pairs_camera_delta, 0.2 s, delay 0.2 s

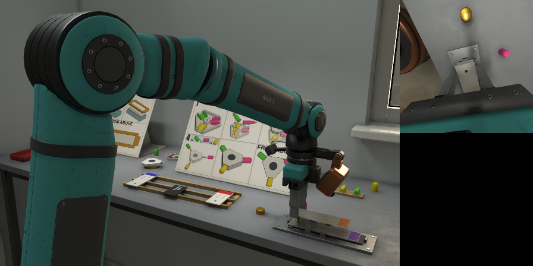R 238 184 925, 1 97 24, 53 -21 82, 43. Camera 455, 0 -97 -24

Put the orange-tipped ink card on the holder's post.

position x=+2 y=+2 z=+0 rotation rx=+0.0 ry=-0.1 rz=-0.1 grip=-7
